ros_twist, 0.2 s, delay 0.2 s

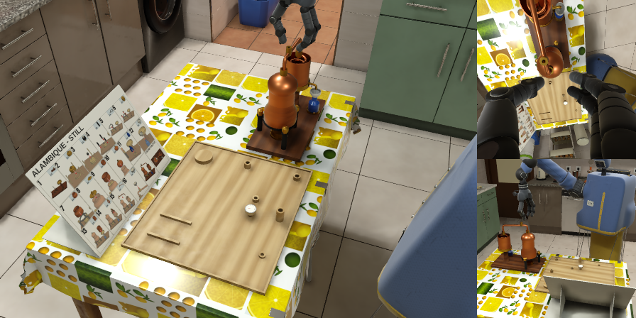R 741 -209 383, -4 4 -100, -99 -16 3, 44, tips 0 -34 177, 15 33 178, -15 32 178. Base. Camera -27 792 1046, 52 -53 -67, -71 -71 0

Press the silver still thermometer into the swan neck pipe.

twist: {linear: {x: -0.115, y: 0.157, z: -0.030}, angular: {x: -0.10, y: -0.07, z: -0.59}}
gripper: {position: 0.045}
thumb: {thumb_x: 0.000, thumb_y: 0.000, thumb_z: 0.000}
index: {index_x: 0.000, index_y: 0.000, index_z: 0.000}
middle: {middle_x: 0.000, middle_y: 0.000, middle_z: 0.000}
cmd_vel: {linear: {x: 0.000, y: 0.000}, angular: {z: 0.00}}
